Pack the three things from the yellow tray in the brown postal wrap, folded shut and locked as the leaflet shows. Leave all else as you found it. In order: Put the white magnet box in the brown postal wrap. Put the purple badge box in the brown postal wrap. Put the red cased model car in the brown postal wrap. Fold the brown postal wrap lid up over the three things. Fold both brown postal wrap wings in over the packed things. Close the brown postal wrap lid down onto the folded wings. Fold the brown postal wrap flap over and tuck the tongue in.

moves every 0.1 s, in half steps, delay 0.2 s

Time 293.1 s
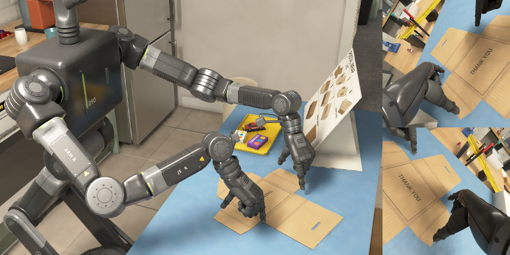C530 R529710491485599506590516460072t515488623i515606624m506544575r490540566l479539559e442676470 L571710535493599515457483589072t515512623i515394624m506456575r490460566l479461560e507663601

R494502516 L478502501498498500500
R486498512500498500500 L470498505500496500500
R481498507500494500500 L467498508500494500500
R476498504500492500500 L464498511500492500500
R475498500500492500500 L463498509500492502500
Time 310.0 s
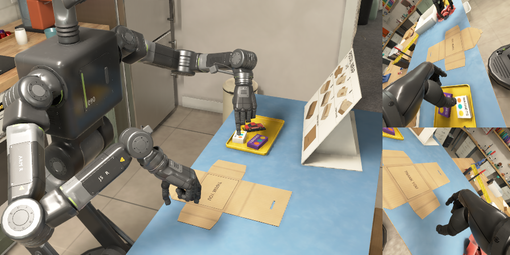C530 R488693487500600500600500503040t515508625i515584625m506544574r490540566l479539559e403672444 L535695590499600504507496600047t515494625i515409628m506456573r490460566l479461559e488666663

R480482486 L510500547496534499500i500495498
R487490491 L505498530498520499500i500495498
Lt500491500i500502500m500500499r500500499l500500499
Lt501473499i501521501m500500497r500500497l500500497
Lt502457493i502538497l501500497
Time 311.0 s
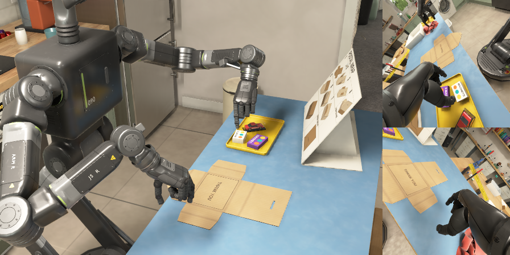C530 R484690483500600500600500503040t515509625i515584625m506544575r490540567l479539559e398669441 L537695600500600500532500595044t515492625i515410627m506456574r490460566l479461559e488664665

L496538507t500509499i500490499
L494562510t500515500i500484500
L496564507t500516500i500485500
L497556505
L499546502
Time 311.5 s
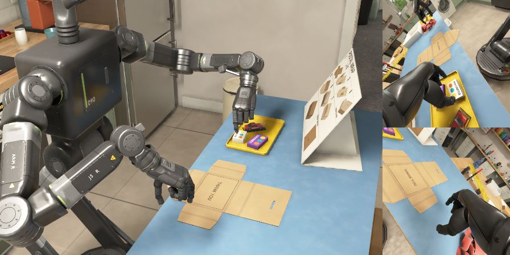C530 R484690483500600500600500503040t515509625i515584625m506544575r490540567l479539559e398669442 L537704602500600500532500595041t515491625i515414626m506456574r490460566l479461560e486666666

L498536500
L500520500
hold
hold
Lt500497500i500503500
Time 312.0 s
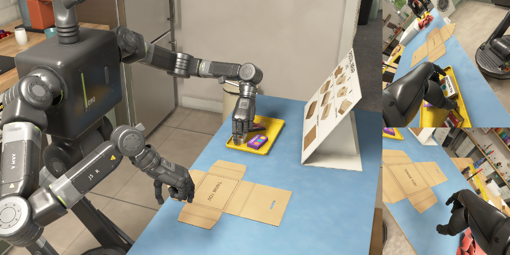C530 R484690483500600500600500503040t515509625i515584625m506544575r490540567l479539559e398669442 L537713602500600500532500595053t515500625i515408626m506456574r490460566l479461560e484669665

hold
Lt500497500i500503500
Lt500501500i500499500
Lt500496500i500504500m500500499r500500499l500500499
Lt500498500i500501500m500500501r500500499l500501500
Li500502500m500500499
Lt500501500i500499500m500500501r500500501l500500501
Lt500497500i500503500
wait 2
Lt500497500i500502500
Lt500499500m500500499r500500499l501500499
Lt500495500i500506500m500500497r500500498l501500498
Lt500499500i500501500m500500499r500500499l501500500
Lt500497500i500503500
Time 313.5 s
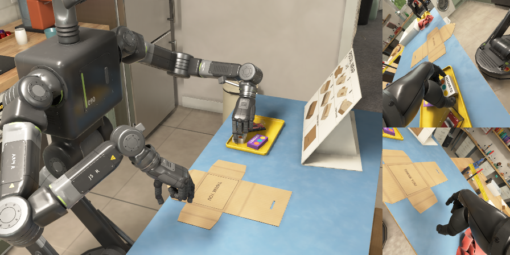C530 R484690483500600500600500503040t515509625i515584625m506544575r490540567l479539559e398669442 L537713602501600500532500595040t515491625i515416626m506456574r490460566l479461560e484669665

Lt501493499i501507499m500500499r500499499l500500499
Lt501489499i501511499m500500497r500500497l500500497
L500492498
L500476498t500487499i501512499m500500497r500500497l501500497
L498458500m500500497r500500497
L498440500m500500497l501499498
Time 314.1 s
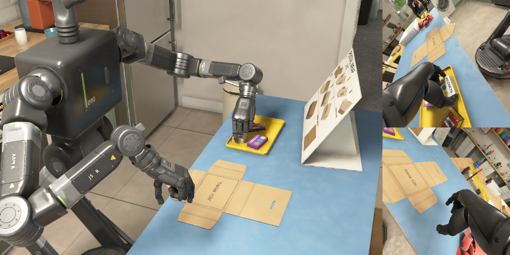C530 R484690483500600500600500503040t515509625i515584625m506544575r490540567l479539559e398669442 L537713602500600500532500595035t515488624i515420625m506456571r490460563l479461557e484669665

L498440499m500500497r500500497l500500498
L498462499
Lm500500497r500499497l500500498
hold
L500498500
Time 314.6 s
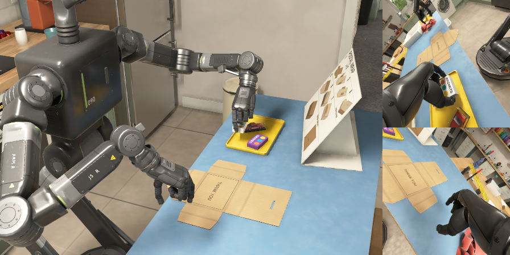C530 R484690483500600500600500503040t515509625i515584625m506544575r490540567l479539559e398669442 L536702602501600500532500595035t515488624i515420626m506456566r491460559l479461554e485666667

L500498498t501488499m500499498r499499499l500499499
L493496479500488500500
L483496457500472500500
L475494442500462500500r500499499l500499499
L474494438500458500500
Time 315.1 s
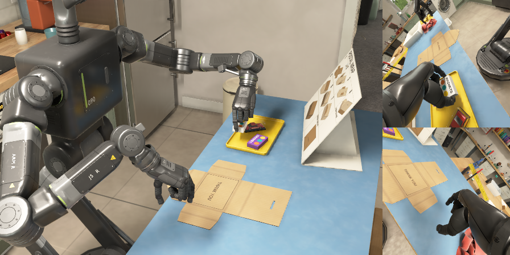C530 R484690484500600500600500503040t515509625i515584625m506544575r490540567l479539559e398669442 L536701601500600500530500596035t515488624i515420626m506455563r490459557l479459552e485666666

L474494436500456500500
L474496438500456500500
L474496438500458498500
L476498438500458498500
L476498438498458500500
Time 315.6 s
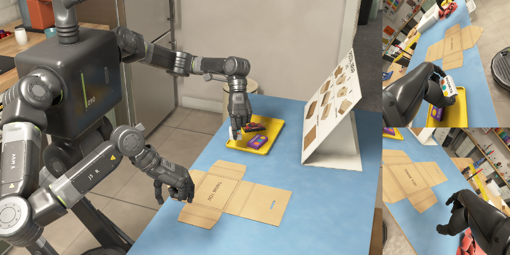C530 R484690483500600500600500503040t515509625i515584625m506544575r490540567l479539559e398669442 L531701587500600501495499600035t515488624i515420626m506455563r490458556l478459551e483669667

L477496440498458500500
L476496438500458500500
L476498438500458500500
L476498438500458500500
L474496438500456500500
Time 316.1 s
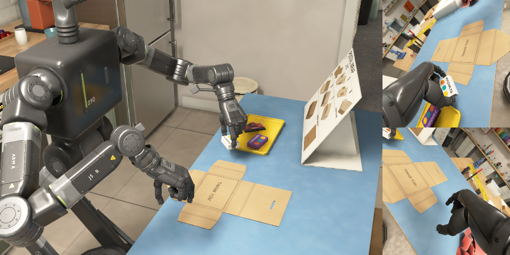C530 R484690483500600500600500503040t515509625i515584625m506544575r490540567l479539559e398669442 L525701572500600501460499592035t515488624i515420626m506455563r490458556l478459551e484675660

L474494438500456498500
L476494438500458498500
L476496438500458500500
L477496440500458500500
L475496440500458500500
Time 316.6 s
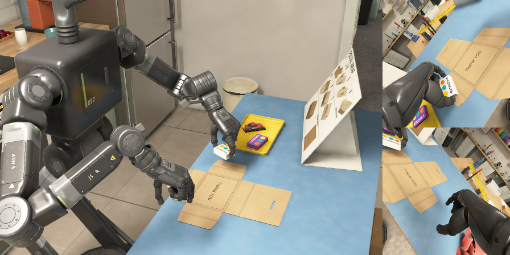C530 R484690483500600500600500503040t515509625i515584625m506544575r490540567l479539559e398669442 L520700556500600501430500571035t515488624i515420626m506455563r490458556l478459551e486685643

L475498442502458500500
L481514455502468500500
L488534470500480500500
L497548486500490500500
L497550497
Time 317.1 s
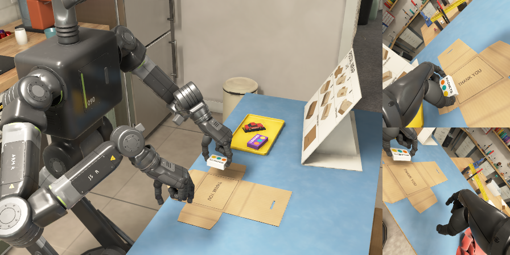C530 R483690483500600500600500503040t515509625i515584625m506544575r490540567l479539559e398669442 L514700542500600501410499544035t515488624i515420626m506455563r490458556l478459551e486692620

L499546504
L499538504t502489499i500510499r500499500
L499524502t501496500i500504500
Lt500501500i500499500r500501500
Lr500501500
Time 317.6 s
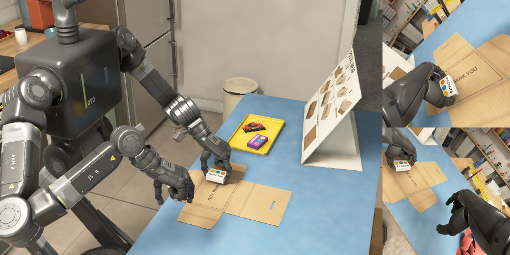C530 R484690483500600500600500503040t515509625i515584625m506544575r490540567l479539559e398669442 L514712540499600501408499539035t515488624i515420625m506455563r490458556l478458551e481695621

Lt499502500i500498500
Lt499502500i500498500
hold
L500498502i500498500m500501503r500501502l500501501
Lt500501500i500497500m500501506r500501506l500502505
Lt500506500i500493500m500500506l500501504
Lt500505500m500500506
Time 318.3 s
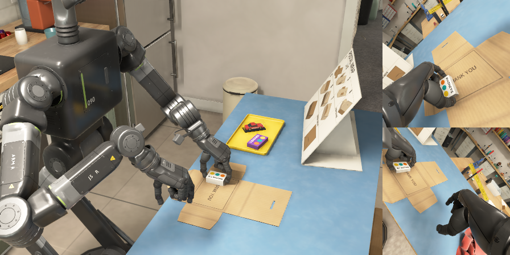C530 R483690483500600500600500503040t515509625i515584625m506544575r490540567l479539559e398669441 L513713540499600501408499540040t515491625i515416626m506456563r490459556l478459551e480695622

Lm500500506r500500502l501500502
L500496502r500500502
L500476502l500500502
L500448502i500501500r500500503l500501503e524484488
L510438516500502500500t500497500i500503500
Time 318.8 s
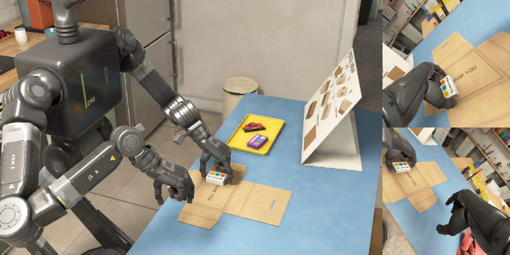C530 R483690483500600500600500503040t515509625i515584625m506544575r490540567l479539559e398669441 L513713540499600501408499540048t515496625i515410626m506456573r490459563l479460556e480695622

L525446533500504500500t501500500i500500499
L544462561500508500500t500499500i500501500
L560476582500510500500t500493500i500506500m500500499r500500499l500499499
L569484596500510500500t500498500i500503500m500500501r500501500l500500501
L573488601500512500500t500497500i500505500m500501500l501500500
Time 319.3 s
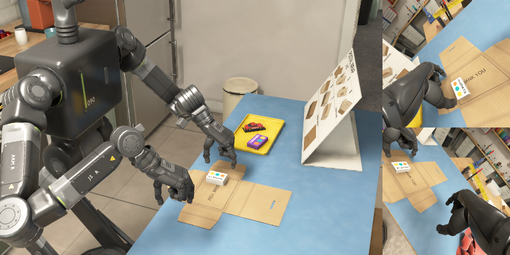C530 R483690483500600500600500503040t515509625i515584625m506544575r490540567l479539559e398669442 L518702546500600501409499542047t515495625i515411625m506456574r490459566l479461559e486691625

L572488599500512500500t500501500i500499500m500500501r500500501l501500501
L571488596500512500500i500501500
L571488596500512500500t500499500i500503500
L571488596500512500500t500494500i500508500m500500498r500500498l500500498
L571486596500510500500t500498500i500501500m500500499r499500500l499500500
